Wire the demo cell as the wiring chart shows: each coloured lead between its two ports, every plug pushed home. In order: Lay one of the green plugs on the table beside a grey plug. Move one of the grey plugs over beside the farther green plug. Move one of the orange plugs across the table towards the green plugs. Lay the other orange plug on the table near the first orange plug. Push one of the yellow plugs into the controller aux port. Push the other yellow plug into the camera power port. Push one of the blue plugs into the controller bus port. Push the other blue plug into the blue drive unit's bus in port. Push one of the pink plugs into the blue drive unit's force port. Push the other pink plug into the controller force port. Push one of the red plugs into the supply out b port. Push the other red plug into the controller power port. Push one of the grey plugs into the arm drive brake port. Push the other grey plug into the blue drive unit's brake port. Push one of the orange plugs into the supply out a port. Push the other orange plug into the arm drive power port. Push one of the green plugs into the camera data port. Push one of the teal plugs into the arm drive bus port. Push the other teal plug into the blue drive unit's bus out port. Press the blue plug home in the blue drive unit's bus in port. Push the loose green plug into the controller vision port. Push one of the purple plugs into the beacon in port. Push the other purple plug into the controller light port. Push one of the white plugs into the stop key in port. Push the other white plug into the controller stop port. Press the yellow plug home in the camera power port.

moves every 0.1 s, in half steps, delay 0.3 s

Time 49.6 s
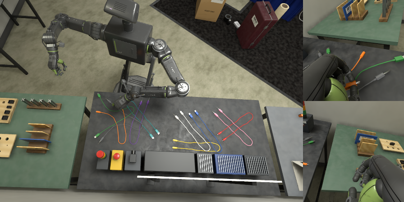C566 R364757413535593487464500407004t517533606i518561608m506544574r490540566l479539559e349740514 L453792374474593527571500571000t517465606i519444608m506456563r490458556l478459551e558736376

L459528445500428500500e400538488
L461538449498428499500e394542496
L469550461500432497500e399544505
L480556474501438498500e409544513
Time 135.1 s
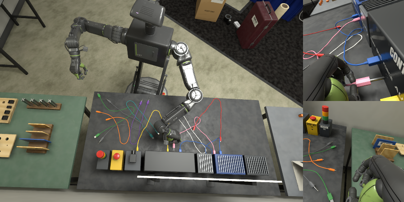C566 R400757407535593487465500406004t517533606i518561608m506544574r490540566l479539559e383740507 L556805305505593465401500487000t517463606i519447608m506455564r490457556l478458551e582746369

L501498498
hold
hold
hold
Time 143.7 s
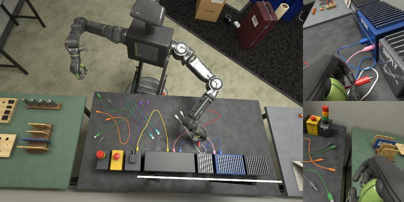C566 R400757407535593487465500406004t517533606i518561608m506544574r490540566l479539559e383740507 L598797308502593462400500495000t517463606i519447608m507455563r490458556l478458551e612738385

Lt501495498i501504498
L500498500
Lm500500501
L502502491506500499500
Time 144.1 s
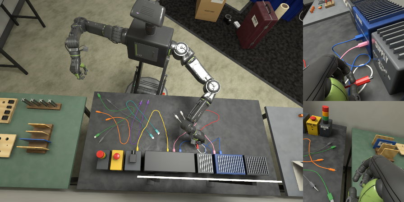C566 R400757407535593487465500406004t517533606i518561608m506544574r490540566l479539559e383741507 L596802304502593462400500495000t517463606i519447608m507455563r490457556l478458551e609740383

L501510476517500501500
L499510469517500501500
L498504476510500500500i500505497e467498477
L501498483e480496487
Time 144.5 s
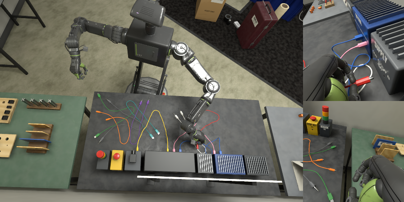C566 R400757407535593487465500406004t517533606i518561608m506544574r490540566l479539559e383740507 L597802303502593464400500495000t517463606i520447608m507455563r490457556l478458551e608740382

L499496484e483498489
L501498488
L499498492498500499500t501494497
L499498494i501506497m500500499
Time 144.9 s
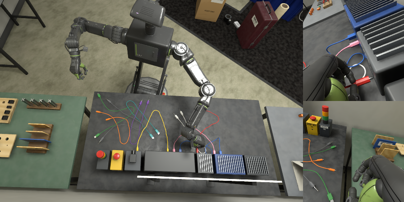C566 R400757407535593487465500406004t517533606i518561608m506544574r490540566l479539559e383740507 L596804298502596473400500495000t517463606i519447608m507455564r490457556l478458551e601740377

Lt502492496i502507496
Li502508495
L499498494497496500500t502491495
L495496491494488501500
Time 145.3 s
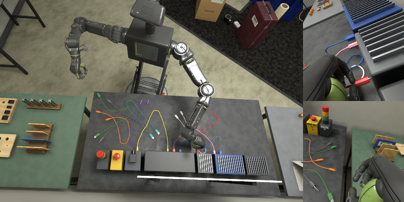C566 R400757407535593487465500406004t517533606i518561608m506544574r490540566l479539559e383740507 L597804297503596472400501494000t516463606i519447608m507455564r490457556l478458551e599740376

L491494485489486501500t501492496r500500499
L492494481480492502500i498507496
L493494479480498502500t501493496
L495496486489498501500
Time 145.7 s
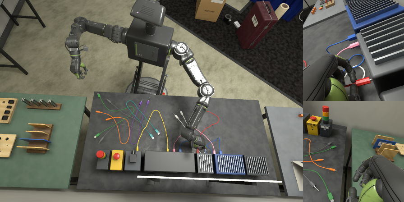C566 R401757407535593487465500406004t517533606i518561608m506544574r490540566l479539559e383740507 L597804297504596471401501490000t517462606i522447608m507455563r490457556l478458551e598741375

L497496490
hold
hold
L500496497t503495497i501506497m500500501r500500501
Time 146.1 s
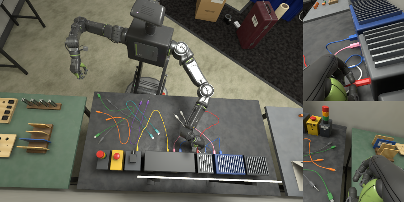C566 R400757407535593487465500406004t517533606i518561608m506544574r490540566l479539559e383740507 L596804295505592462401499485000t515462606i519447608m507455563r490457556l478458551e599741376

L502498504t502499498i500500498m500502503r500501504l500500502
L502498507t502503500i499494500m500502507r500502508l501502504
L503496510t502504500i499492500m499501510r500501506l501503507
L502482517t501505501i499493501r500501503
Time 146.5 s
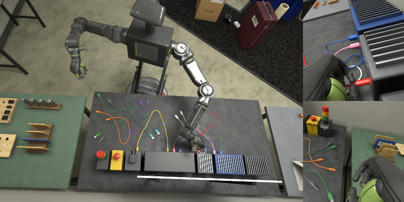C566 R400757407535593487465500406004t517533606i518561608m506544574r490540566l479539559e383740507 L596804295504592461401499485000t516463606i519447608m507455563r490457556l478458551e599741376

L502466524500502500500t500503500m500499504r500500502l500501504
L502452540500508500500t500501500i500499500m500499502r500500502
L501446561501514498500
L500452588501524498500i500501500r500500502e578470563
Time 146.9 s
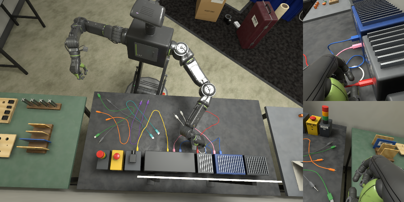C566 R400757407535593487465500406004t517533606i518561608m506544574r490540566l479539559e383740507 L596802297504592461401499486004t518467606i518439608m506457573r490459563l479461558e602741377

L496466609501530498500r500501501e584472581
L497490622503534500500e580478590
L494512622503536500500e568484591
L492542608503534500500e551492578
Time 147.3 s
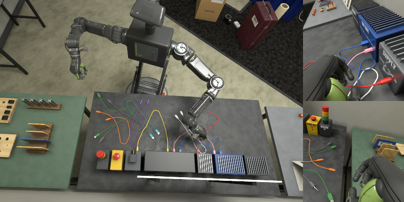C566 R400757407535593487465500406004t517533606i518561608m506544574r490540566l479539559e383740507 L596792312500592461400500499005t517467606i518438608m506456574r490459565l479461559e615735387

L494560586503530500500
L497570553502520501500
L498564522500508500500
L499542504
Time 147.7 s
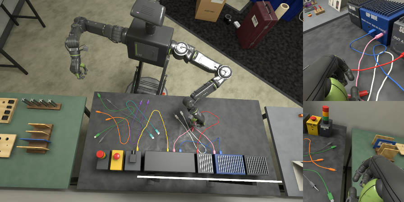C566 R400757407535593487465500406004t517533606i518561608m506544574r490540566l479539559e383740507 L594797337491593463403500524005t518467606i518439608m506456574r490460566l479461559e629732405

hold
hold
hold
hold
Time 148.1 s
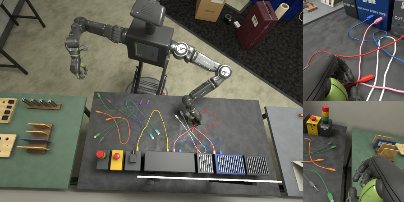C566 R400757407535593487465500406004t517533606i518561608m506544574r490540566l479539559e383740507 L594808341489593464405500530005t518467606i518439608m506456574r490460566l479461559e630733408

hold
hold
L498498499
hold
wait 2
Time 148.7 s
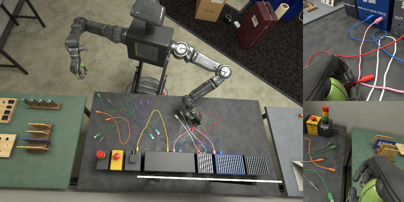C566 R400757407535593487465500406004t517533606i518561608m506544574r490540566l479539559e383740507 L594807341489593464405500530005t518467606i518439608m506456574r490460566l479461559e630733408

L500502480500502500500t500503500i500497500
L501506460
L500516454500502500500t500502500
L499524459500502500500
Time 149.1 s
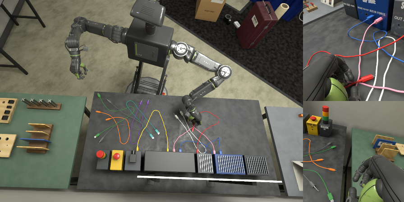C566 R400757407535593487465500406004t517533606i518561608m506544574r490540566l479539559e383740507 L593807341489593464405500530005t518467606i518439608m506456574r490460566l479461559e630734407

L500528474500502500500
L500524490
L502514501
L500504503
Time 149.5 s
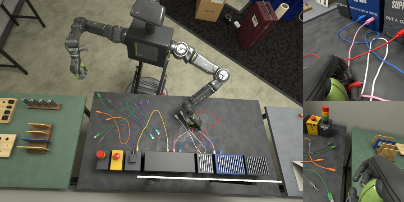C566 R400757407535593487465500406004t517533606i518561608m506544574r490540566l479539559e383740507 L593812332488593464405500532009t517470606i518436608m506456574r490460566l479461559e627736403

hold
Lt499501501
Lt499496501i500505500
hold
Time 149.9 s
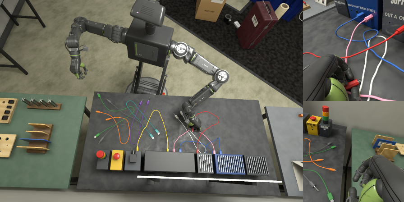C566 R400757407535593487465500406004t517533606i518561608m506544574r490540566l479539559e383740507 L593814331488593464405500532008t518469606i518436608m506456574r490460566l479461559e626737401

Li500505499
Lt500497500i501506500
hold
Lt500502500i500501500
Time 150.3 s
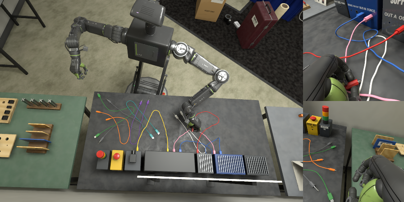C566 R400757407535593487465500406004t517533606i518561608m506544574r490540566l479539559e383740507 L593814331488593464405500532004t518467607i518440608m506456574r490460566l479461559e626737401

Lt500497498i501504497m500500499r500500499
Lt500493496i501508495m500500497r500500497l500500498
Lt501490495i502510494l501500497
L502496497i502509495m500500497r500500497
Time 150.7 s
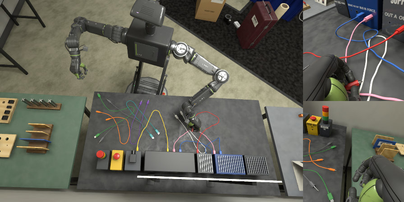C566 R400757407535593487465500406004t517533606i518561608m506544574r490540566l479539559e383740507 L593814331488593464405500532002t518466607i519442609m506456574r490460566l479461559e626737401

L505494491m500500497r500500497l501499497
L506494482m500500497r500500497
L507496478i500510495m500500497r500500497l500500498
L506500479m500500497r500500497l500500498
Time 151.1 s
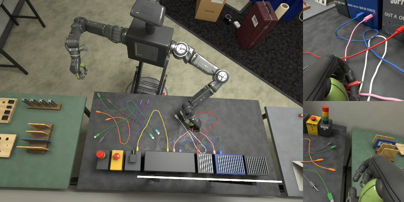C566 R400757407535593487465500406004t517533606i518561608m506544574r490540566l479539559e383740507 L594814331488593464405500532001t518465606i520443608m506456571r490460562l479461556e626737401

L505502484e495496491
L503500490t501491496m500500497r499499498l500499498
hold
hold
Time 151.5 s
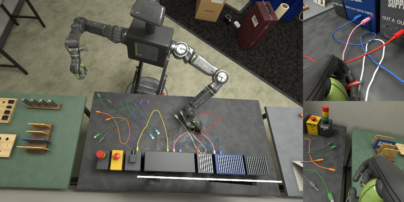C566 R400757407535593487465500406004t517533606i518561608m506544574r490540566l479539559e383740507 L595814326488593465405500532000t518465606i518444608m506456567r491460559l479460553e625738400

Lm500499498r500499499l500499499
hold
Lt500494497i501506496m500500501r500500501l500500501
Lt500500499i500498498m500500504r500500504l501503503
Lt500504501i499493499m500501510r500501508l500501504
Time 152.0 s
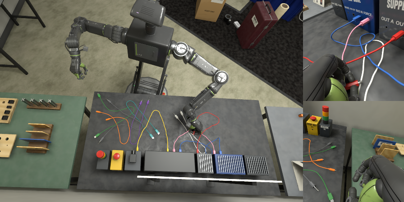C566 R400757407535593487465500406004t517533606i518561608m506544574r490540566l479539559e383740507 L595814325488593464405500532001t518465606i518444608m506456564r490459557l478459552e625737399

Lt500505502i499493500r500501507l500501504
Lt500505501i499494501
L502498504t500502500i500498501m500500502r500500502
L505498516m500500501l501500502
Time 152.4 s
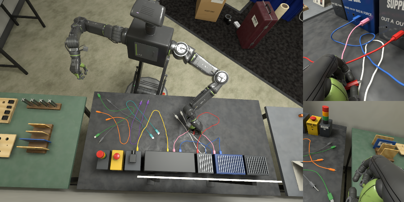C566 R400757407535593487465500406004t517533606i518561608m506544574r490540566l479539559e383740507 L595814325488593464405500532002t517466606i518441607m506456568r490459561l479461554e625737399

L511500529i500501500m500500501
L511502529
L507504521l500500502
L504502511t500499500
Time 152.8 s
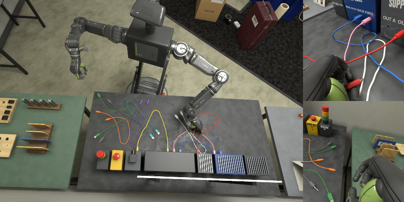C566 R400757407535593487465500406004t517533606i518561608m506544574r490540566l479539559e383740507 L596814328488593464405500532009t517470607i518436608m506457574r490460566l479461558e625737400

Ll500500501
hold
hold
L499498504t498499499
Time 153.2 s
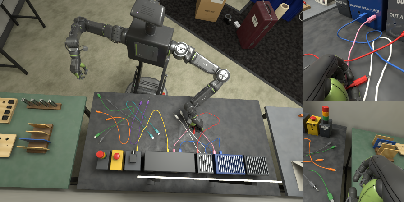C566 R400757407535593487465500406004t517533606i518561608m506544574r490540566l479539559e383740507 L597814331488593464405500532009t519470607i518436608m506457574r490460566l479461560e627736403

L498496506
L498498503
L499502502
Lt499501500
hold
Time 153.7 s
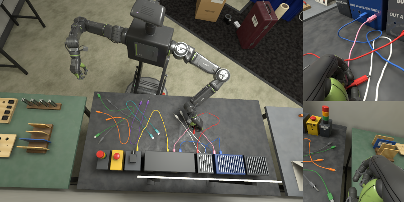C566 R400757407535593487465500406004t517533606i518561608m506544574r490540566l479539559e383740507 L597814332488593464405500532008t517469606i518436608m506457574r490460566l479461560e627736403

hold
Lt500496501i501505500
hold
Li500505500
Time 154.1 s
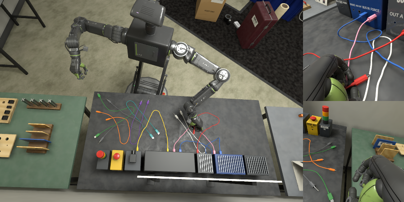C566 R400757407535593487465500406004t517533606i518561608m506544574r490540566l479539559e383740507 L597815332488593464405500532008t517469606i518436608m506457574r490460566l479461560e627736403

Li500506500
Lt500498500
Lt500502499i501506499
Lt500500499i501502499
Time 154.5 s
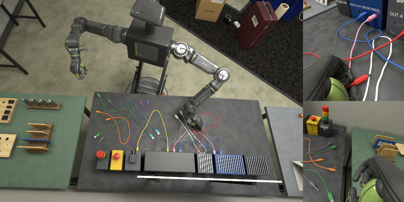C566 R400757407535593487465500406004t517533606i518561608m506544574r490540566l479539559e383740507 L597815332488593464405500532002t518466607i518441608m506457574r490460566l479461560e627736403

Lt500497498i501504498m500500499r500500499l500500499
Lt500495498i501504497m500500497r500500497l501500497
hold
L500496500t500496498i500504498m500500497r500500497
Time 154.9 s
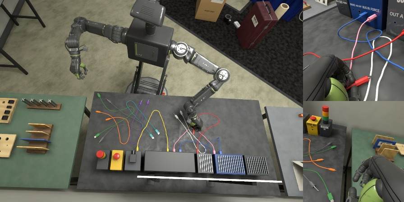C566 R400757407535593487465500406004t517533606i518561608m506544574r490540566l479539559e383740507 L597815332488593464405500532001t518467606i519445608m506457574r490460566l479461560e627736403

L500490500m500500497r500500497l500500498
L500476500m500500497l500500498
L500460500m500500497r500500497l500500498
L497446498500496500500t500496498m500500497r500500497l501499498
